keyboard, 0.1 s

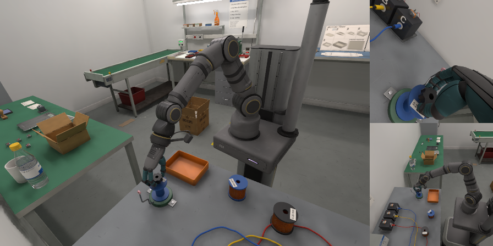R -123 446 414, 1 100 3, -61 3 -79, 28, tips 14 19 104, 20 59 105, 5 61 104. Base. Camera 539, -4 51 86, 100 8 0

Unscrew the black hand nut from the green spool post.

> r1 q11 x15
